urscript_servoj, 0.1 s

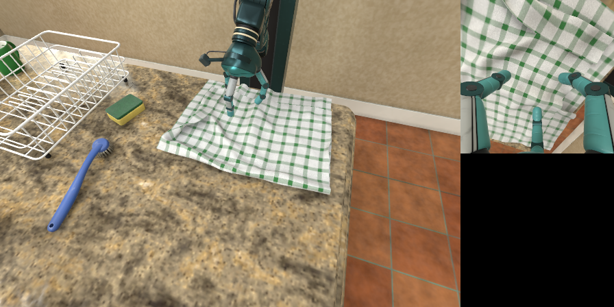R joints -15 19 126 -16 -103 -167, 479 75 54, 8 -1 -100, -99 13 -8, 87, tips 0 -59 153, 43 25 153, -42 24 152. Torso joints 675. Camera 988 247 498, -57 -24 -79, -34 94 -4
servoj([-0.2676, 0.3352, 2.2000, -0.2784, -1.7914, -2.9098])
rq_move(104)
set_thumb([0.000, -0.059, 0.153])
set_index([0.043, 0.025, 0.153])
set_middle([-0.042, 0.024, 0.152])
set_torso([0.675])

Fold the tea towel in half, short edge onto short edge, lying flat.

servoj([-0.2290, 0.3317, 2.2033, -0.2683, -1.7889, -2.9174])
rq_move(120)
set_thumb([0.000, -0.050, 0.153])
set_index([0.039, 0.023, 0.153])
set_middle([-0.039, 0.022, 0.152])
